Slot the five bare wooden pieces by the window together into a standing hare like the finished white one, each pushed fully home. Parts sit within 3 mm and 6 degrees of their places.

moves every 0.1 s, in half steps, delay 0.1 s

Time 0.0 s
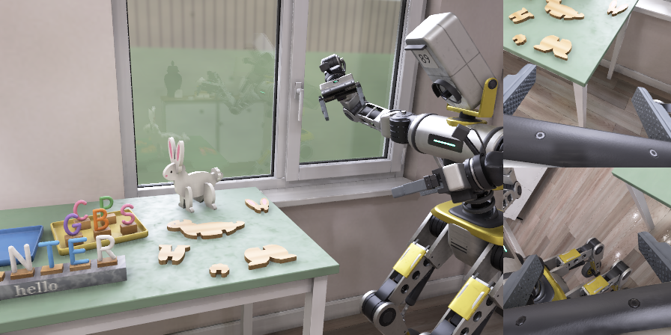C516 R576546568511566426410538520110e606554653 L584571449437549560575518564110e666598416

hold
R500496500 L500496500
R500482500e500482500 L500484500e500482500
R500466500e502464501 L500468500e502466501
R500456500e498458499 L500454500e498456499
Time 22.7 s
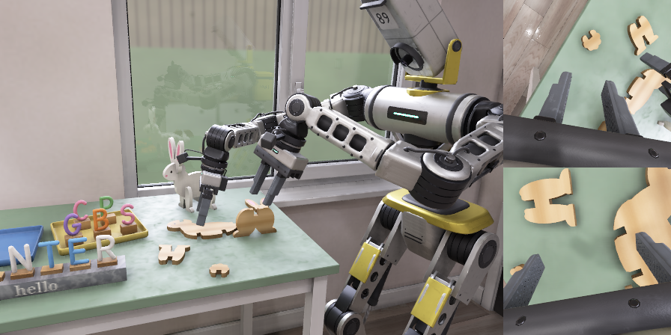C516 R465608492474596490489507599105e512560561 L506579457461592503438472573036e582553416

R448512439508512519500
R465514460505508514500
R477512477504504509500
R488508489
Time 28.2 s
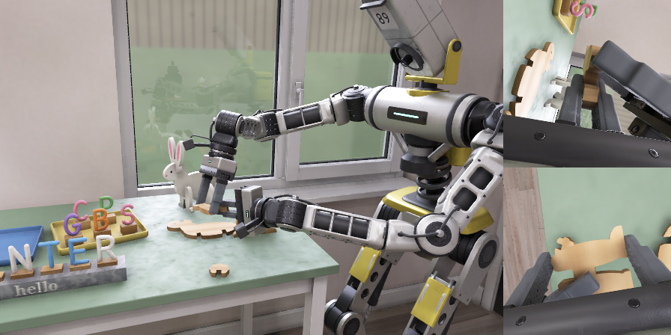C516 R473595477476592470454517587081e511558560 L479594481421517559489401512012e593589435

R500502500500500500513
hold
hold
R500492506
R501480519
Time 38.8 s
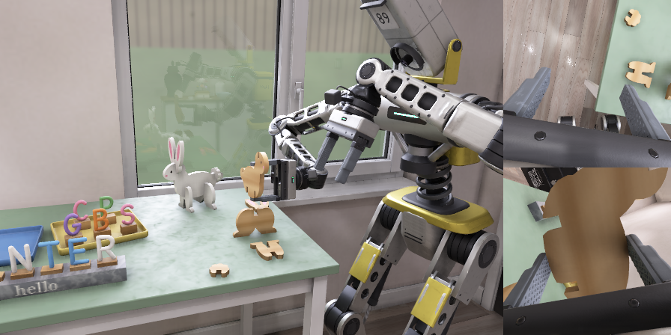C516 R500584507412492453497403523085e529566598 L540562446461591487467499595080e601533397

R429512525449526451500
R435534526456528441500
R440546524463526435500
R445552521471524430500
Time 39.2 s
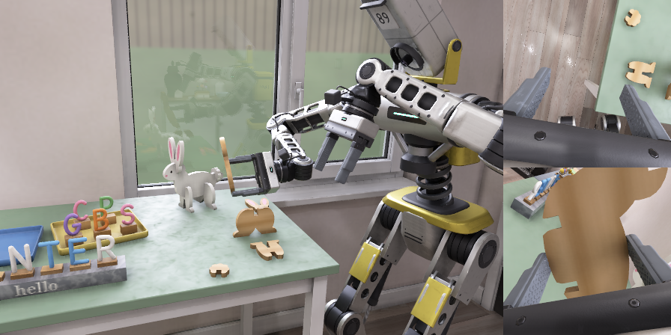C516 R484586512405511472473425561085e527564597 L540562446461591487467499595080e601533397

R452556518476524425500
R459558514481524423500
R465558507485526422500
R468556502487530424500
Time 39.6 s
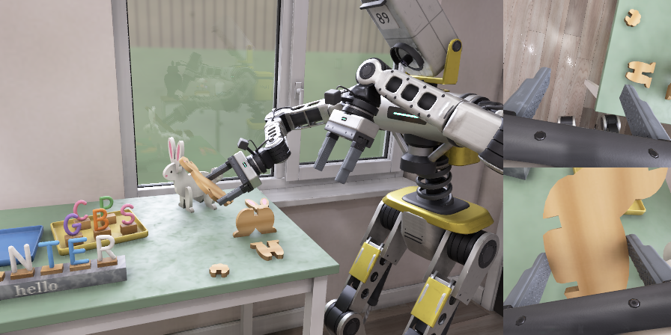C516 R472598516420558483455461580085e524560597 L540562446461591487467499595080e601533397

R472558497490536429500
R477560492493538434500
R484558490493538448500
R488552491495534464500
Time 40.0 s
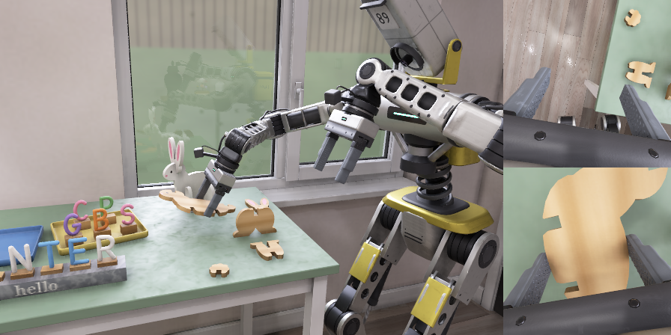C516 R466611515459591493465492593085e518562585 L540562446461591487467500595080e601533397

R491542494497524479500
R495534497501512490500
R498528499501504496500
R500522500500502500500
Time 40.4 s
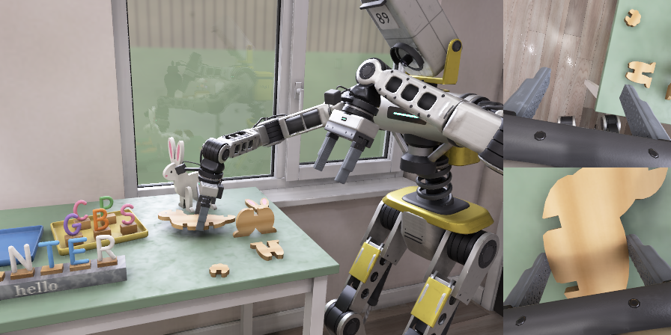C516 R463621514477597497482499598085e516565575 L540562446461591487467499595080e601533397

R500518500
R500514500
R500510500
R500506500
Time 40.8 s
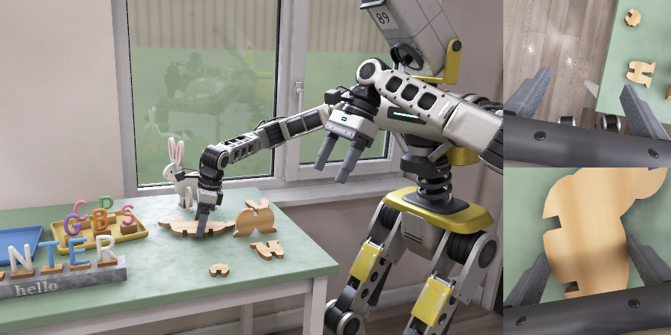C516 R463626514477597497483499599085e517567575 L540562446461591487468499595080e601533397

hold
hold
hold
R502500501500500500514
hold
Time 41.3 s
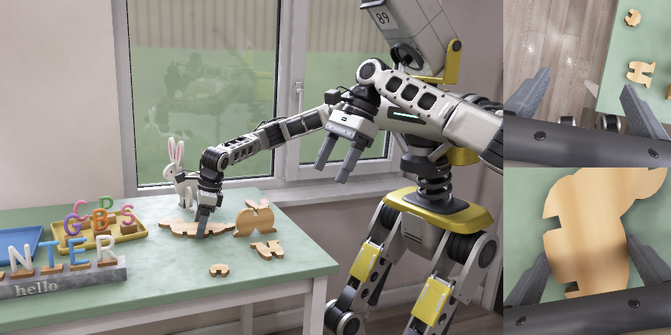C516 R463627514477597497483499599085e517567574 L540562446461591487467499595080e601533397

hold
hold
R502488501
R508466502
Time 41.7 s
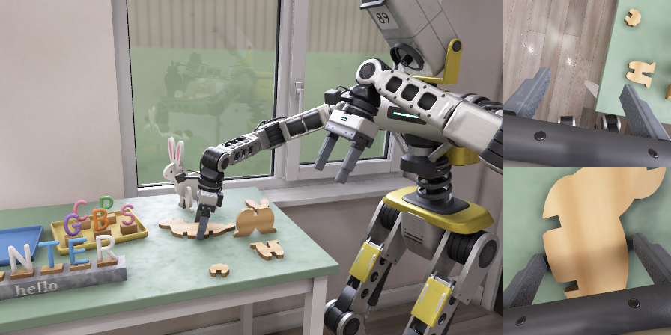C516 R464626514477597497483499599099e517567575 L540562446461591487467499595080e601533397

R522440493500498500500
R543418476502496501500
R563408459504494501500
R578408448504492499500
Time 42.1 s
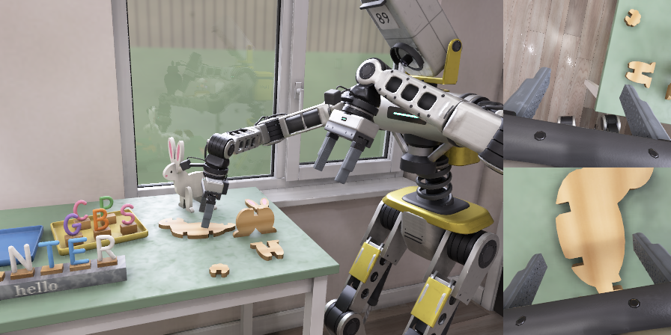C516 R469614511477597497481499598099e516564577 L540562446461591487467499595080e601533397

R591418437504490501506
R599430431505490503500e483484448
R603448430503490505500e480468443
R609468432500490508500e479452445
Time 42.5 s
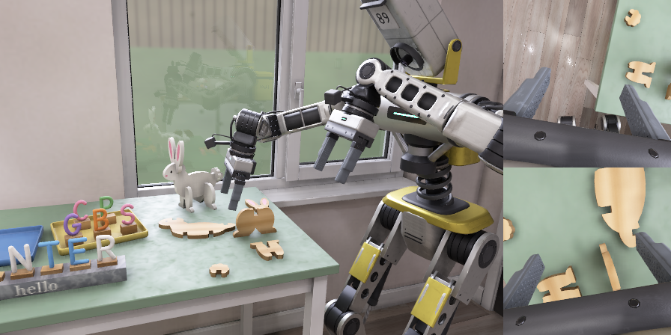C516 R488596499475597498475495597105e513560569 L540562446461591487467499595080e601533397

R602502444497490512500e487470453
R584542462493494511500e500508469
R561570481489498510500
R538582496490498508500
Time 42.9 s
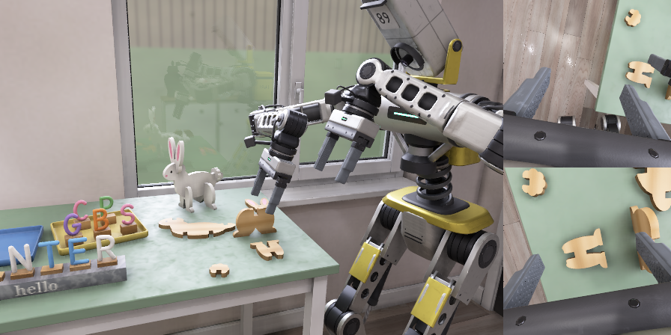C516 R510596487467594494469495595105e510555559 L540562446461591487467499595080e601533397

R518574501490498506500
R504552501
R498530499
hold
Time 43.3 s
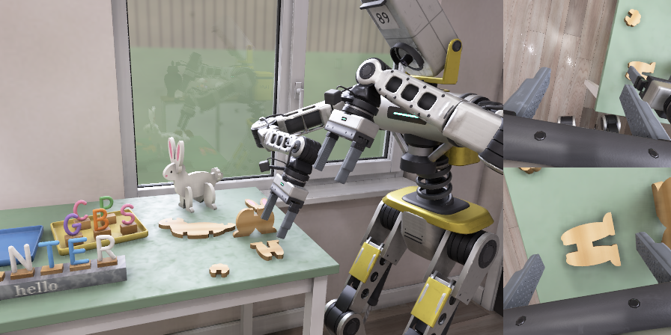C516 R515611486463592488469500595105e513563561 L540562446461591487468499595080e601533397

R498502499
hold
hold
R490520497500502500500
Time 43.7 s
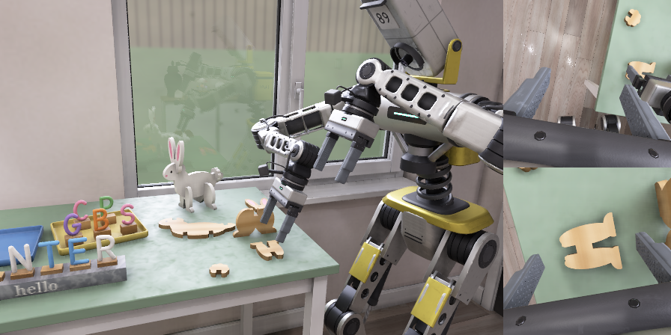C516 R514613486463592488468500595105e513564561 L540562446461591487467499595080e601533397

R481542493
R479554492
R481552493
R485536494
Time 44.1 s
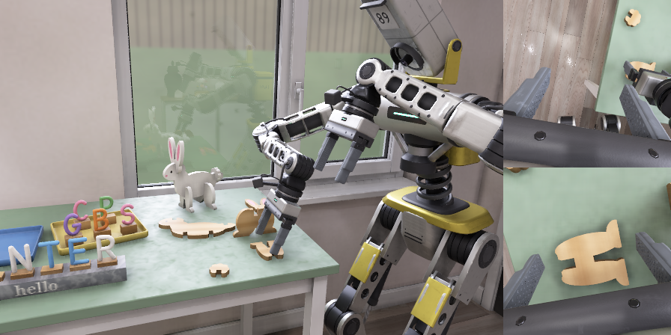C516 R511622485463592489469500595105e514566561 L540562446461591487467499595080e601533397

R492522498
hold
R500502500
hold
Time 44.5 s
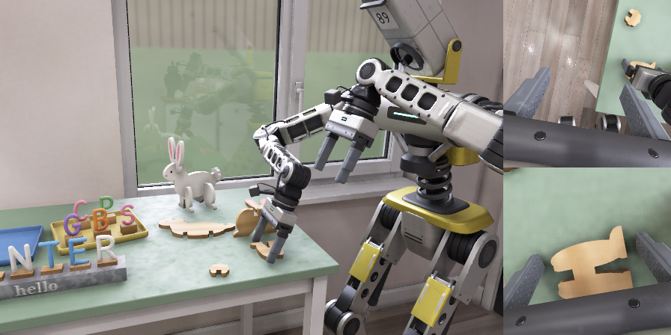C516 R509626484463592488469500595105e515568561 L540562446461591487467499595080e601533397

R500500500498500499461
hold
R500500500500500500500
R500500500
hold
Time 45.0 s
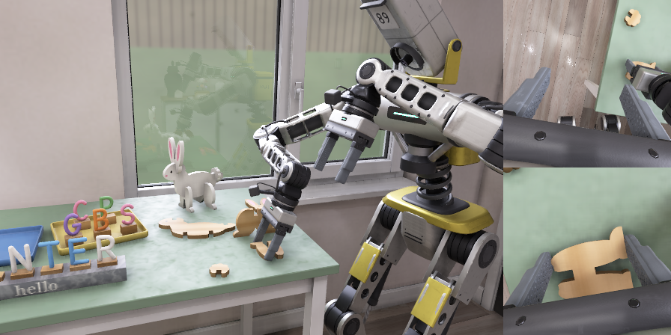C516 R509626484463592488469500595081e515568561 L540562446461591487468499595080e601533397

hold
R501480502 L496510514507500498500
R505460505497502495500 L490522530516500496500
R514452516484508483500 L482534553524498494500
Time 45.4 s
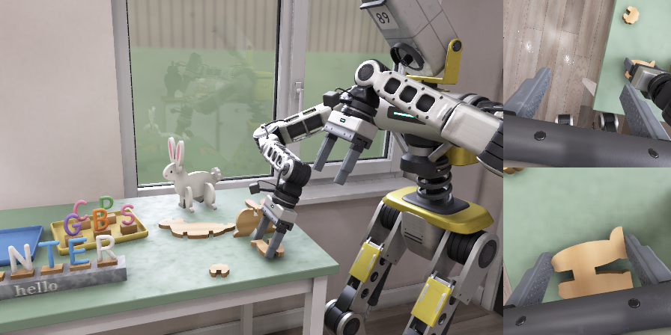C516 R509623484463592487469501595081e515568561 L540563448462592491468496594080e601534397

R523452529468514471500 L475544570532496490478
R525452531454516461500 L471548587538494489500
R521450522443516456500 L467550595540494490476
R515450514437514457500 L467548595540494490500
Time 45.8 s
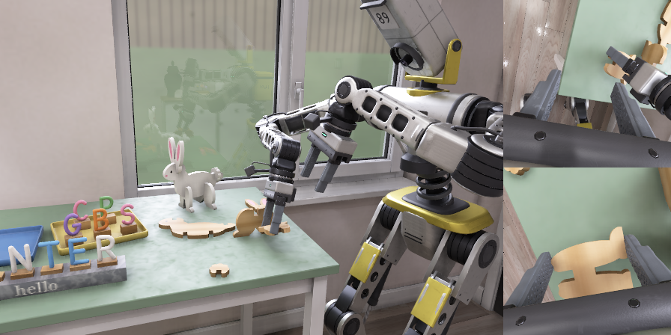C516 R514612490483592464483533593081e516563578 L534573465469594513463475590044e594542402

R508450508435510458500 L468544591537492491500
R503454503441508464500 L471538579531494494500
R498464501453508473500 L475532564524496496500
R496476501468504481500 L482524543515496498500
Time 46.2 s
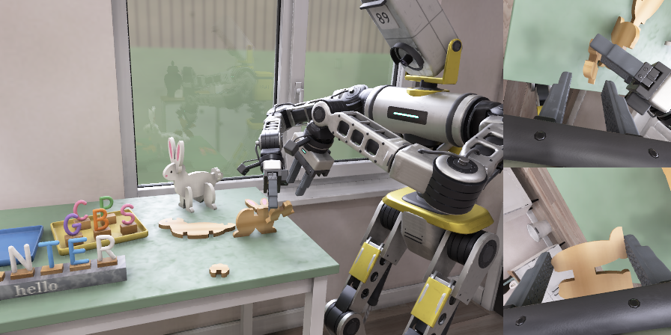C516 R516602492503569428506572569081e526557601 L527582484474590536457456579036e587553411

R494486500480502489500 L490516524509498498500
R496494499489502495500 L495508511
L499502504502500501500
L500500500
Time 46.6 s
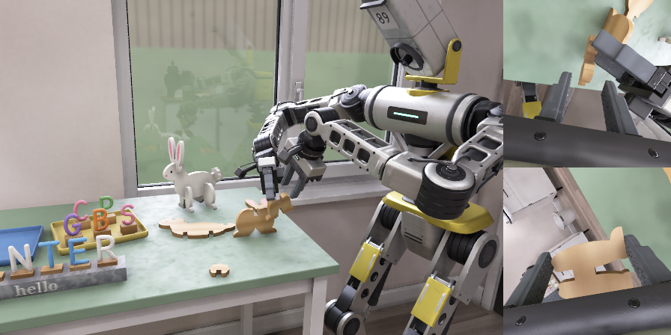C516 R515599492507558419513580559081e530555605 L525585489475588541455452576036e585557415

R500500500
L498504499
L494520507
L490536516499498502500
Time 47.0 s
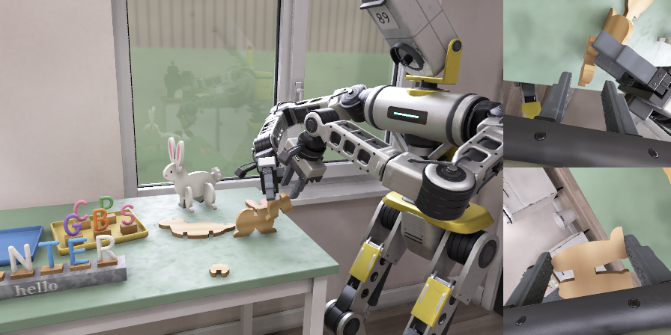C516 R515599492507558419512580559081e530555605 L524586489474588541455452575036e585558415

L486546521
L486546521
L490532514
L496518507
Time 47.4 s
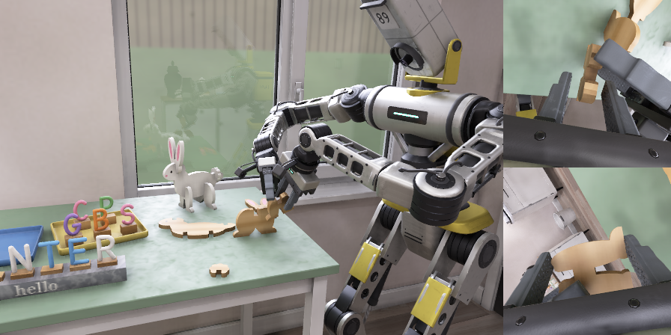C516 R515599492507558419512580559081e530555605 L522596493474588540455452575036e584562418

L499508504
hold
hold
L500500500500500500464
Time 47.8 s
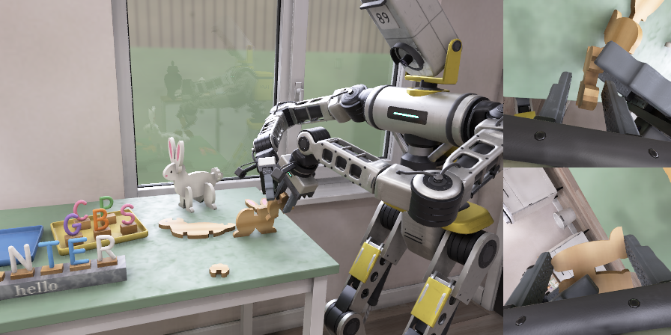C516 R515599492507558419512580559081e530555605 L521597494473587541455452575036e584563419

hold
hold
hold
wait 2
R500500500500500500514
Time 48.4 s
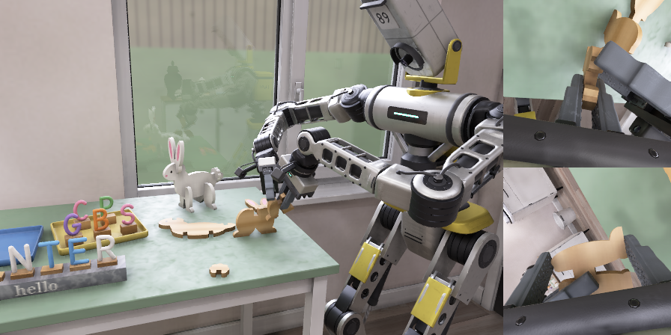C516 R515599492507558419512580559081e530555605 L521597494473587541455451575012e584563419

R500500500500500500513
hold
hold
R495494505501504498500
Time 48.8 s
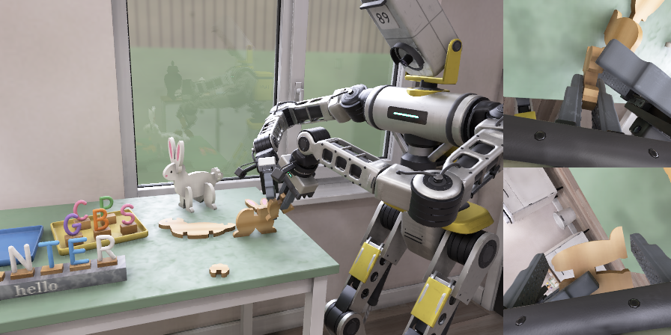C516 R515599492507558419512580559094e530555605 L521597494473587541455452575012e584563419

R484486512499512496500
R466480518499528489500
R448478517497544481500
R439480513496556476500
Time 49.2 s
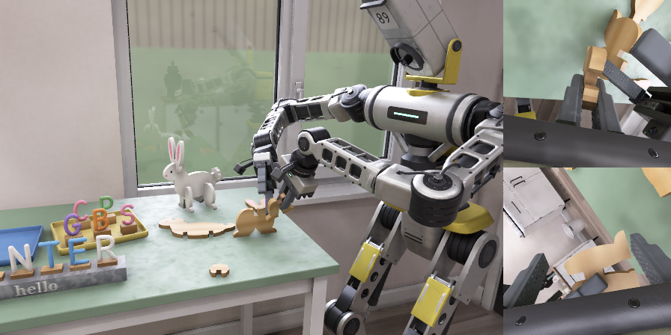C516 R511597494500558418522579556094e531553607 L521597494473587541455452575012e584563419

R440484509496560474500
R440486509495560474516
R441492511494564469500
R441496513495568465500
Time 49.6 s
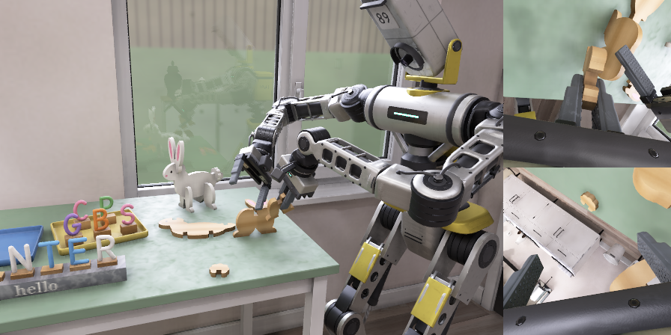C516 R496593497473558423562572532110e531552608 L521597494473587541455452575012e584563419

R440498515493574463500
R443500518494578459500 L496506499494500500500
R449502522495580457500e475526460 L492518500482502504500
R452506525495580457500 L485532502467504508500
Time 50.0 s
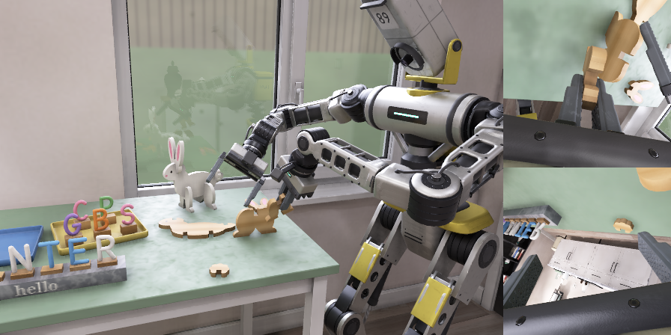C516 R483592500452566442586549486110e529558603 L521598494473589537455454577012e583563420

R457512528495578455500 L476544506447506511500
R463520530495578455500 L469548506438506515500
R468528529497576456500 L469542506442508516500
R471536530499574456500 L476534504455508513500
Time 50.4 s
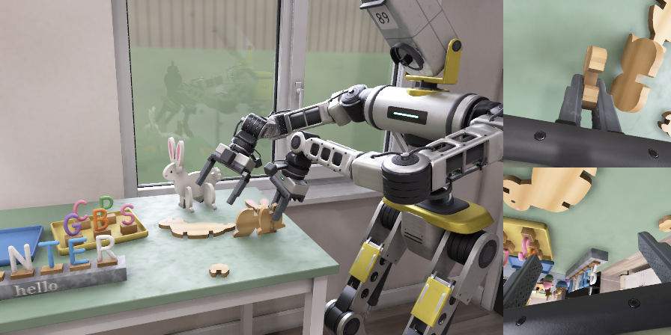C516 R474596507451582470573519434110e523563592 L515608495466594502462484591012e575558431

R474544528501574457500 L484526504471506509500
R477548525500566461500 L491516502484504506500
R482548520500554467500
R488542515502540476500 L500502500
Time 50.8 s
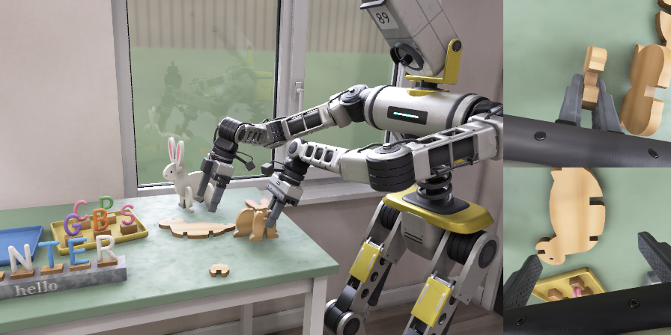C516 R468606513470595491532502405110e519568580 L512613496460590485467501594012e570556442

R492532508502522486500
R495522505502510494500
R498512501
hold
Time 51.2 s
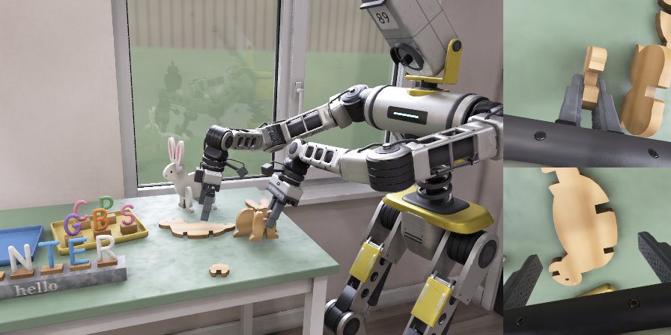C516 R467612514478598497517501401110e518570575 L512613496460590485467500594012e570556442

hold
L499506502
L499514504500502500500
L499516504
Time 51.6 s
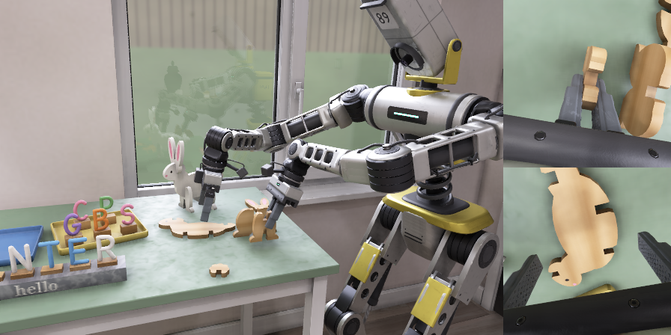C516 R467612514478597497517501401110e519570575 L512614496460590486467500594012e570556442

L499516502
L500514500
L500510500
L500506500
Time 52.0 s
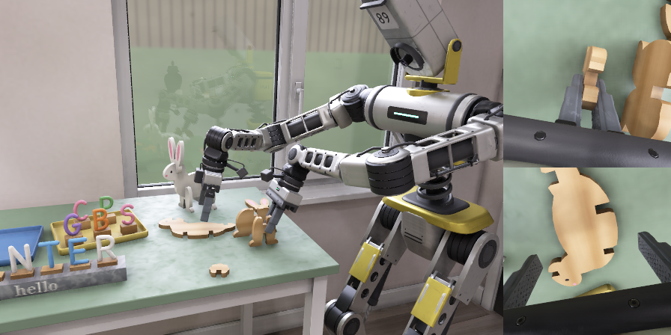C516 R467612514478597497517501402110e519570575 L512617496460590486467500595012e571558443

hold
hold
L500502500500500500516
hold
hold
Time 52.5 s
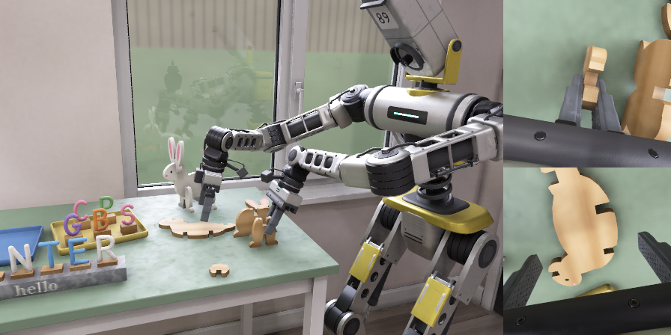C516 R467612514478597497517501402110e519570575 L512618496460590486467500595012e571558443

hold
R498504499 L502496501
R494522500498500499500 L507484504
R488544499 L511470505
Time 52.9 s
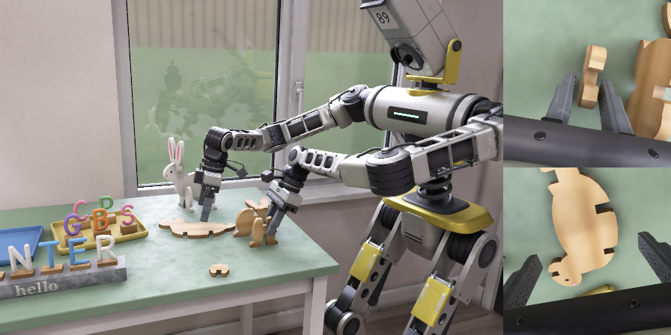C516 R466613514478597497517500402110e519570575 L512618497460590486468500595028e571558443

R486556498 L515460504
R488556497 L519456505
R490540497 L521452508
R494524498499502502461 L523452506
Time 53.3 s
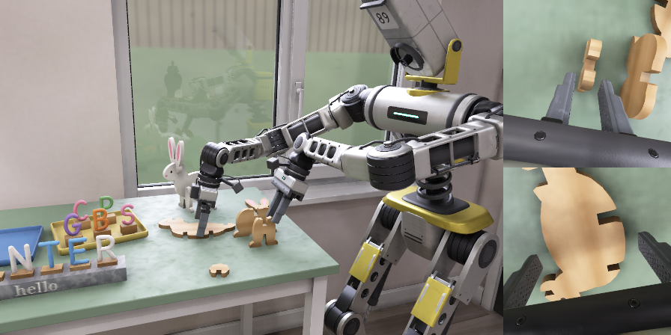C516 R464625514478598496517500402110e520573573 L516608498459590486468500595028e570555441

L523456490502500494500
L525464467505500489518
L529470437509500488500
R500500500 L534476412512500487517
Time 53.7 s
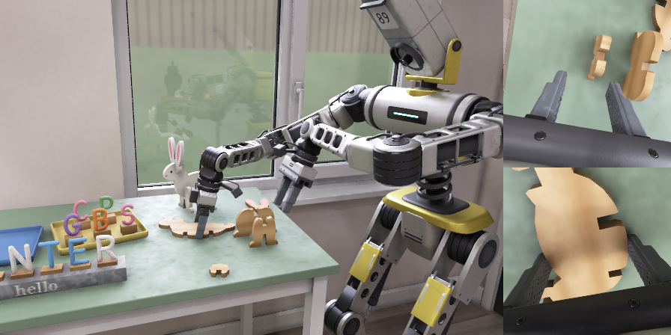C516 R463627514478597496517500401085e520575572 L522599493464593489468499595046e571550436

L537484392509500488500
L541486385506500493517
L543488383
L545490384499500502500
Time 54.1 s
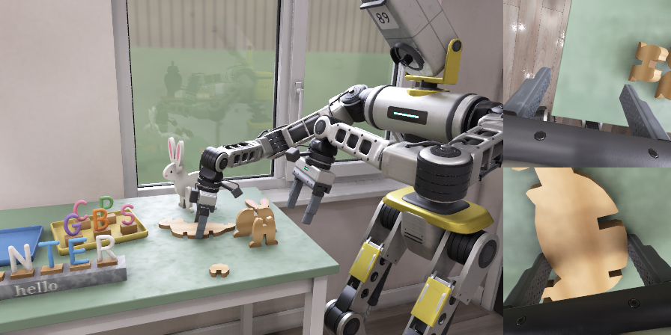C516 R463627514478597496517500401085e520575572 L530595470470595495467495594080e583550414

L548492389495500505500
L548494395492498506500
L542496410492500506500
L533500428492500506500
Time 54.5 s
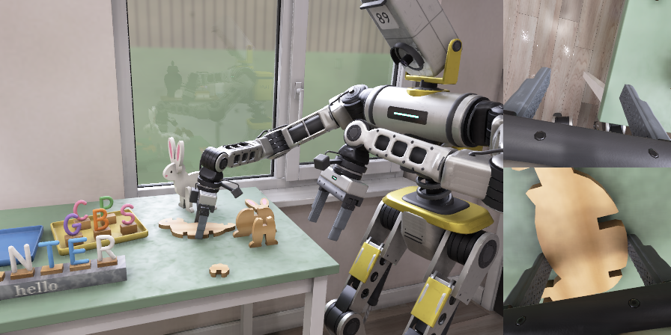C516 R463627514478597496517500401085e520575572 L541593445466593491467497594080e603548397

L523500450495500505500
L514500469497500503500
L506500485
hold
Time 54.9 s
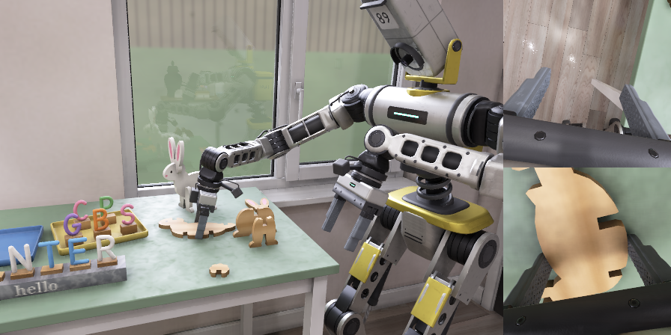C516 R463627514478597496517500401085e520575572 L545593436462592488467499595080e616548391

hold
R500482500498492501500
R501462498496482507500e495482526
R503446497492468516500 L500500500e498490499
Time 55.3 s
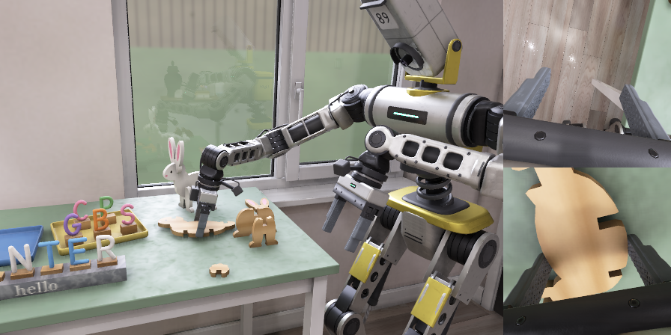C516 R463625513477597495519499402085e520574573 L545593436462592488467499595080e617548391

R508438494488454528500 Le501492498
R517436492491446541500
R523438490494448552500
R532440490501454560500
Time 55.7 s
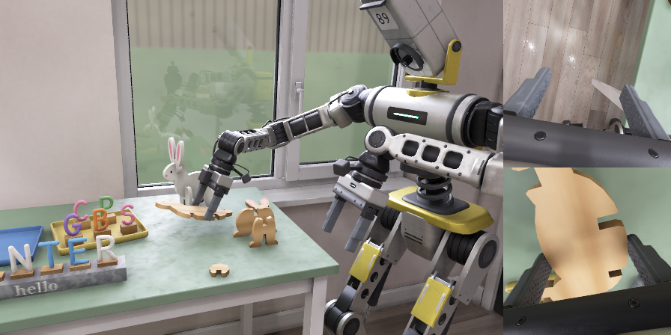C516 R465612512461590479550501413085e522569586 L545593436462592488467499595080e616547391

R540444490506458564500
R549448488511462567500
R554452490517468569500
R559456489521472570500
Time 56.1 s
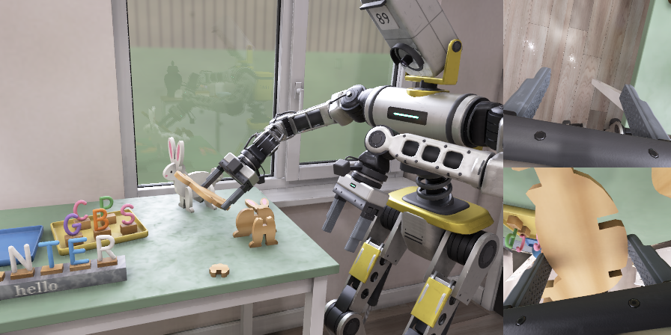C516 R476599510429560463567540437085e529565600 L545593436462592488467499595080e616547391

R561462489525474569500
R563470490532476568500
R565478488534478567500
R567488489537480565500
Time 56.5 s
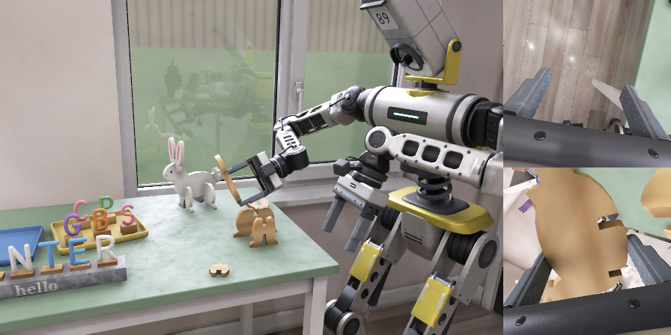C516 R490591508414527457545581462085e534568603 L545593436462592488467499595080e616547391

R567496489540480560500
R559504489536484551500
R548512492529486539500
R530518496521492524500
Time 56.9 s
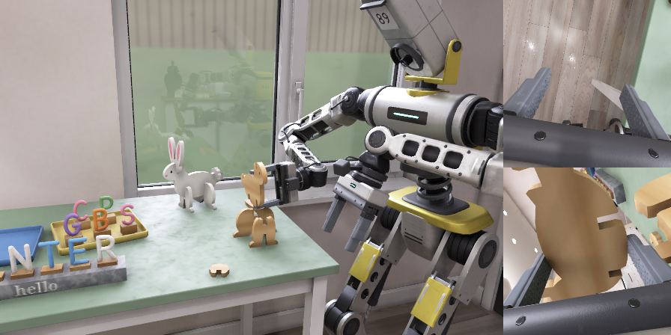C516 R504592505414504449509599492085e538574603 L545593436462592488467499595080e616547391

R513518497511496513500
R505512497
hold
R500500500
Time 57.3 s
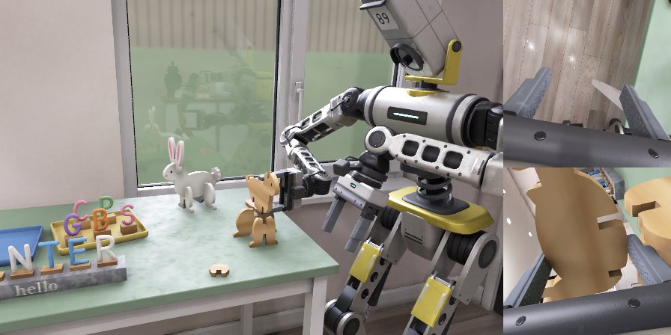C516 R507595505415500447500600500085e539576603 L545593436462592488467499595080e616547391

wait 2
R500504500
R501508498e495500495
R501510498
R499510498
